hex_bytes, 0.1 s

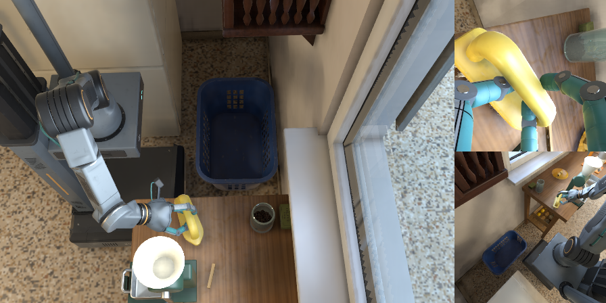R -132 1281 375, 72 68 17, 58 -44 -69, 25, tips 0 -21 145, 18 10 145, -17 8 145. Camera 2212, -1 91 41, 100 1 0

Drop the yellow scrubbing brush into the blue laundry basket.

8078087DB800800800F658008128017F27F7803800800800
